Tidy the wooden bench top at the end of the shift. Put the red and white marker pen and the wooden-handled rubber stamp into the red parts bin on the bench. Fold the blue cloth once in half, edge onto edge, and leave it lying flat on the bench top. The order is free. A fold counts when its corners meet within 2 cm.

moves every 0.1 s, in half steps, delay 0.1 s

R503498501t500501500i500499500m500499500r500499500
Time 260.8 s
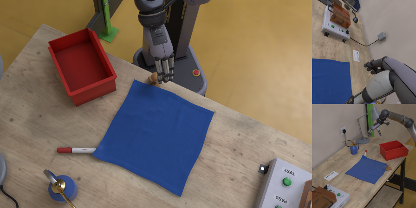C567 R512674351500600500533500406081t513490603i518589604m503590605r489590602e464668424

R493508495500502500500t500509501i500491501m500491500r500491500
R475522485500504500500t500511501i500486501m500488500r500488500e485532487
R453542472500508500500t500514501i500487501m500488500r500489500e475556476
R434558459500510500500t500512500i500488500m500488500r500488500e471576472
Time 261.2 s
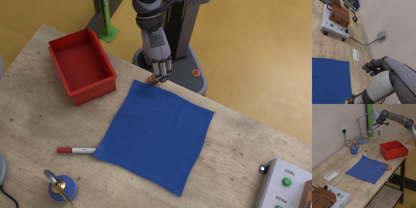C567 R510676350500600500532500405067t513499604i518578605m503580605r490580602e463669424

R418570450500512500500t500512500i500489500m500488500r500488500e471580476
R413576449500514500500t500501500i500501500m500499500r500494500e473580482
R410578448501514502500t500510499i500496499m500497499r500494500
R410578448501514502500t500503500i500497500m500495500
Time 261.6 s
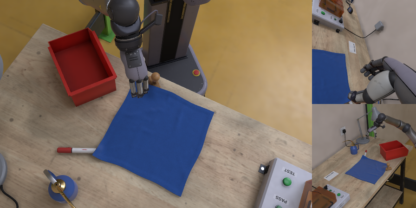C567 R496688341501600500525500403049t513509605i518570606m503571605r490569602e459682419

R410578448498514501500t500504500m500495500
R410578448498514501500t500501500i500499500m500500501
R410578448498514501500t501514498i500492499m500498500
R410580446500514500500t500501500i500498500m500499500
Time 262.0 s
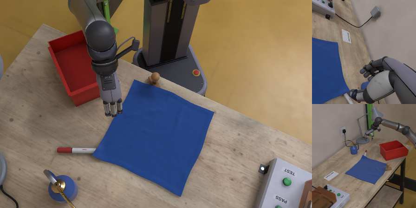C567 R480701332500600500517500402039t513514604i518565605m503567606r490565602e456689419

R410578446500514500500t500498500i500501500m500498500
R410578446499516503500m500499500
R410578448499516503500
R412578447499514503500
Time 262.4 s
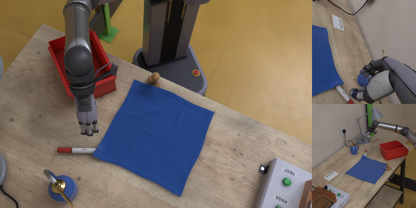C567 R465715323500600500509500400037t513515604i518564605m503565605r490565602e456692417

R422582453498512501500
R437590461498510501500
R459592475
R479586488498504501500
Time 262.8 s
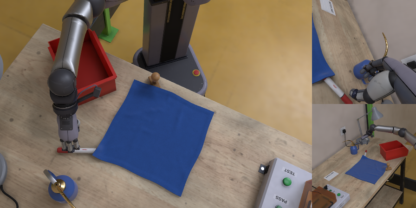C567 R452730315500600501502501400038t513514604i518565605m503565605r490565602e460693412

R494562496
R501534502
hold
hold
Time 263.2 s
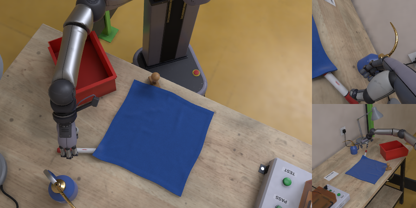C567 R450740314500600500501500400038t513514604i518565605m503565605r490565602e460696411

hold
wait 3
R504496505
hold
hold
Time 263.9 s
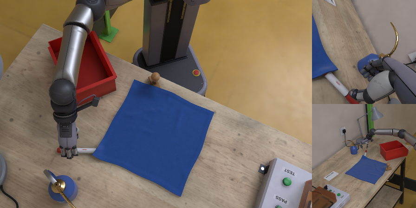C567 R450740314500600500501500400038t513514604i518565605m503565605r490565602e460696411

hold
R503502501
R501522502500502500500
R497544504
R496562506
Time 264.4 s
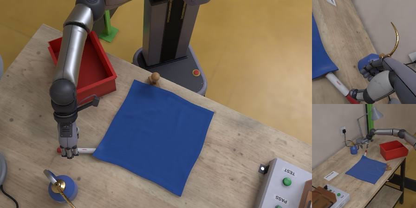C567 R450741314500600500501500400038t513514604i518565605m503565605r490565602e460696411

R495566504500502500500
R498556505
R499544503
R501532502
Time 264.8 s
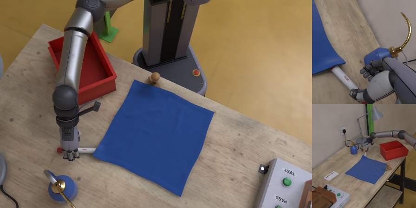C567 R449752315500600500500500400038t513514604i518565605m503565605r490565602e460699411

R501530502
R504528503
R504526503
R504518503
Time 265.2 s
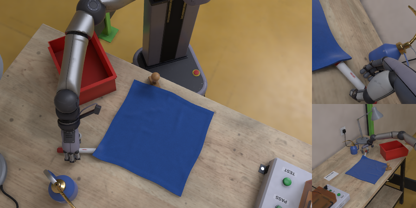C567 R449758315500600500500500400038t513514604i518565605m503565605r490565602e460700410

R501508502
hold
R501500502
hold
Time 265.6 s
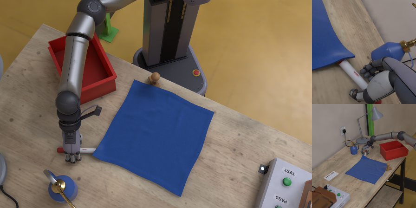C567 R449760315500600500500500400038t513514604i518565605m503565605r490565602e460701410

hold
Rt500505500i500495500m500495500r500495500
hold
Rt500505500i500495500m500495500r500495500
Rt500504500i500495500m500495500r500495500
Rt500503500i500495500m500495500r500495500
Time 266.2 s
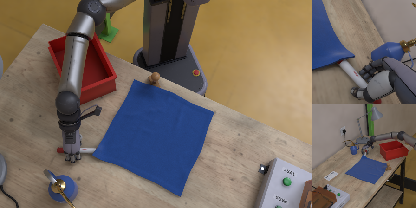C567 R449760315500600500500500400029t513519604i518561605m503560605r490561602e460701410

Rt500503500i500495500m500495500r500495500
Rt500504500i500494500m500495500r500494500
Ri500494500m500495500r500494500
Rt500504500i500494500m500495500r500494500
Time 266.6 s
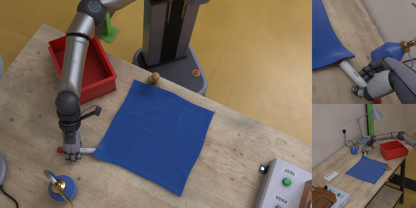C567 R449760315500600500500500400020t513522604i518557606m504554605r490554602e460701410

Rt500504500i500493500m500495500r500494500
Rt500499500i500493499m500499500r500494500
Ri500492499r500494500
Rt500505499i500496499m500498499r500498499
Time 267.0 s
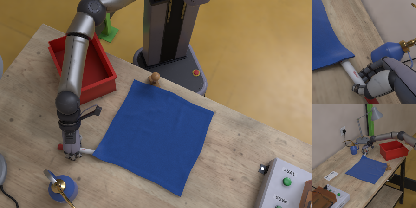C567 R449760315500600500500500400014t513524605i518551606m503550606r489548603e460701410

Rt500511498i500496499m500497499r500498499
Rt501516496i499495498m500496499r500498499
R499500503m500497499r500499499
R490494503t500514496i499494498r500498499
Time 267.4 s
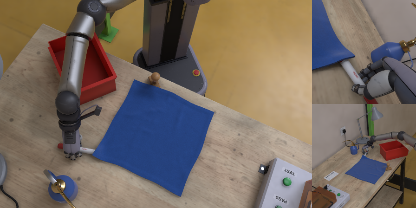C567 R449760315500600500500500400012t513524605i518550606m503549605r489546603e460701410

R479488501t500513496i500493497
R474480501
R477470502
R483454502
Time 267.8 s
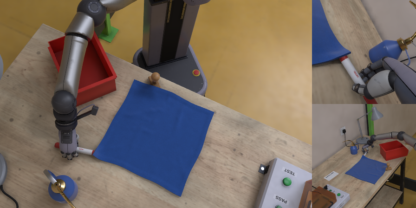C567 R446759315500600500500500400012t514525605i518550606m503548605r489546602e460701409

R487442502
R492434502
R495438503
R497458504
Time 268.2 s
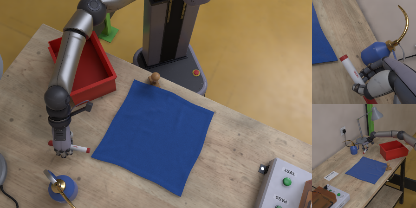C567 R443750315500600500500500400012t514525605i518550605m503548605r489546602e461699410

R499478503
Rt499512496m500497498r501498499
hold
hold
